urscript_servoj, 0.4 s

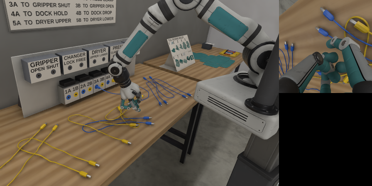R joints -41 54 92 -15 61 20, 442 262 74, -18 -46 -87, 81 43 -39, 32, tips 0 29 99, 16 -5 147, 16 22 108, -9 13 147, 14 5 119. Torso joints 784. Base. Camera -252 791 593, 71 -54 -45, -57 -82 9
servoj([-0.7192, 0.9418, 1.6046, -0.2556, 1.0727, 0.3466])
rq_move(204)
set_thumb([0.000, 0.029, 0.099])
set_index([0.016, -0.005, 0.147])
set_middle([0.016, 0.022, 0.108])
set_ring([-0.009, 0.013, 0.147])
set_little([0.014, 0.005, 0.119])
set_torso([0.784])
set_base([0.000, 0.000, 0.0000])

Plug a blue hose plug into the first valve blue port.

servoj([-0.7148, 0.9833, 1.5751, -0.2373, 1.0795, 0.3697])
rq_move(205)
set_thumb([0.000, 0.028, 0.100])
set_little([0.016, 0.005, 0.116])
